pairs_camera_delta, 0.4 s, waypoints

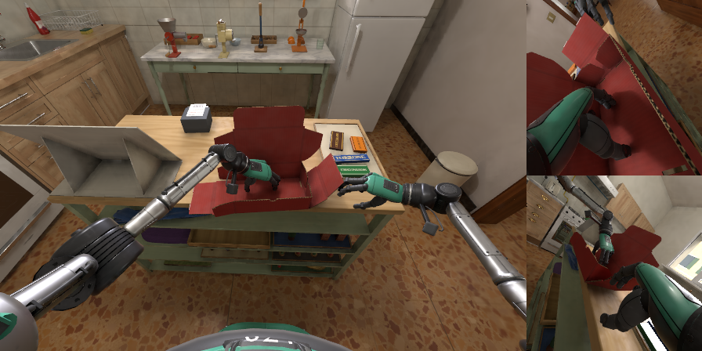R 268 72 626, -51 37 78, -74 -65 -17, 56, tips 15 11 125, 24 81 126, 6 84 126, -10 40 66, -21 39 60. L -8 44 718, -1 53 85, -99 11 -8, 80, tips 15 0 124, 22 -95 125, 7 -94 125, -10 -41 66, -22 -39 60. Base. Head 2 45. Camera 1394, 0 -68 -73

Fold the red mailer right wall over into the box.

R: position x=-39 y=-38 z=-13 rotation rx=-3.1 ry=+0.4 rz=-9.7 grip=+1 thumb thumb_x=+0 thumb_y=+0 thumb_z=+0 index index_x=+0 index_y=+0 index_z=+0 middle middle_x=+0 middle_y=+0 middle_z=-1 ring ring_x=+0 ring_y=+0 ring_z=+0 little little_x=+0 little_y=+0 little_z=+0 | L: position x=-4 y=+15 z=+10 rotation rx=-0.9 ry=+0.0 rz=+0.8 grip=-15 thumb thumb_x=+2 thumb_y=-5 thumb_z=+1 index index_x=+5 index_y=+7 index_z=+1 middle middle_x=+0 middle_y=+0 middle_z=+0 ring ring_x=+0 ring_y=+0 ring_z=+0 little little_x=+0 little_y=+0 little_z=+0 | base forward=+0 left=+0 turn_left=+0.0 | head pan=-0.2 tilt=+0.0
